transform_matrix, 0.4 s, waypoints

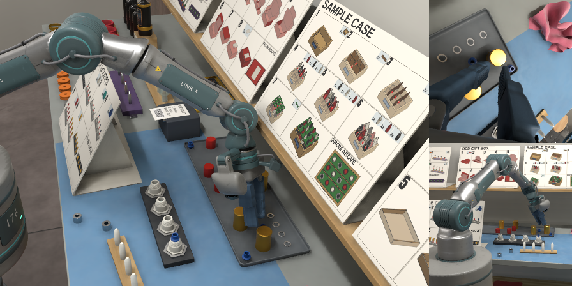R 783 -81 78, 18 -36 -92, -47 -85 24, 22. Base. Camera 713 -993 881, -2 84 -54, 100 4 2
matrix: 0.863 -0.473 0.176 0.783 -0.392 -0.848 -0.356 -0.081 0.318 0.238 -0.918 0.078; gripper: 0.022
base: 0.000 0.000 0.000

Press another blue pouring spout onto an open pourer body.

matrix: 0.888 -0.339 0.311 0.799 -0.200 -0.893 -0.403 -0.065 0.415 0.295 -0.861 0.073
